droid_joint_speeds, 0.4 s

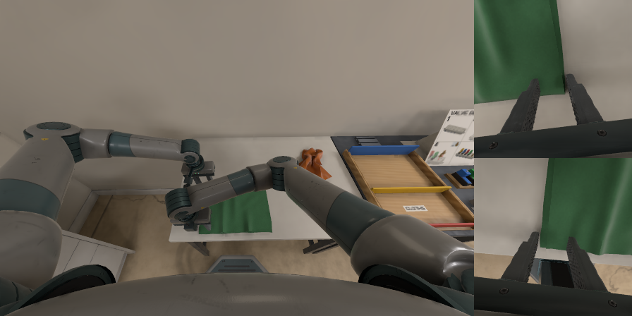R joints 55 -7 -99 105 -123 100 113, 307 145 22, 0 -8 -100, 2 -100 8, 46. L joints 75 37 -108 112 68 -66 -98, 499 150 27, 0 -8 -100, -2 100 -8, 43. Torso joints 828. Base. Head 0 52. Camera 131 2 718, 61 0 -79, 0 -100 0

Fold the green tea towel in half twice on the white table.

[0.00, 0.00, 0.00, 0.00, 0.00, 0.00, 0.00, 0.67, -0.01, -0.01, 0.00, -0.02, -0.01, 0.01, -0.01, 0.66, 0.000, 0.000, 0.000, 0.000, 0.00, 0.00]
